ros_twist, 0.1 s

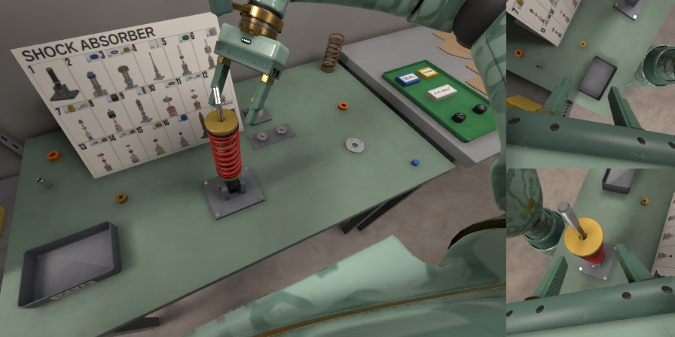R 461 -113 271, -33 53 -78, 85 52 -1, 74. L 454 327 364, 11 -33 -94, -96 -29 -1, 56. Camera 162 -27 545, 50 -21 -84, -39 -92 0

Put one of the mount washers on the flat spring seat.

right_twist: {linear: {x: 0.135, y: -0.141, z: -0.198}, angular: {x: -0.53, y: -0.33, z: -0.01}}
right_gripper: {position: 0.074}
left_twist: {linear: {x: 0.000, y: 0.000, z: 0.000}, angular: {x: 0.00, y: 0.00, z: 0.00}}
left_gripper: {position: 0.056}
